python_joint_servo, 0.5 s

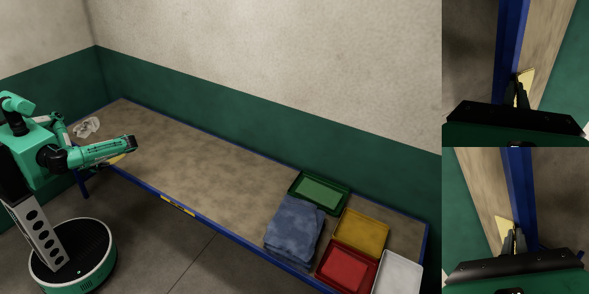R joints 79 15 -132 130 9 -102 43, 434 -70 22, 81 -1 -58, -58 0 -81, 6. L joints 65 24 -118 129 -1 -103 25, 435 65 23, 82 0 -58, 58 0 82, 6. Torso joints 638. Base. Camera -439 -1634 1470, 64 44 -63, 56 -83 0
right.servo_j([1.381, 0.265, -2.305, 2.261, 0.155, -1.787, 0.745])
right.gripper.move(0.006)
left.servo_j([1.137, 0.414, -2.054, 2.252, -0.025, -1.805, 0.428])
left.gripper.move(0.006)
torso.move(0.638)
base.move(0.000, 0.000, 0.000)

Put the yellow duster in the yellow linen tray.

right.servo_j([1.494, 0.347, -2.173, 2.320, 0.389, -1.650, 0.641])
right.gripper.move(0.007)
left.servo_j([1.220, 0.461, -1.905, 2.313, 0.252, -1.745, 0.351])
left.gripper.move(0.007)
torso.move(0.640)
